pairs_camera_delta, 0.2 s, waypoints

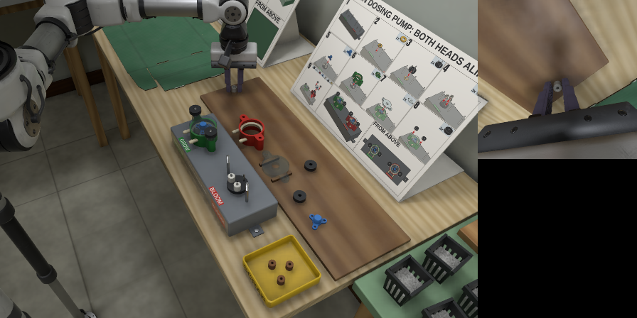R -12 -190 1104, 0 68 73, -100 -1 1, 18. Base. Camera 706, 0 -68 -73

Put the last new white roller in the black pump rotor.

position x=+0 y=+0 z=+0 grip=-11 | base forward=+0 left=+0 turn_left=+0.0
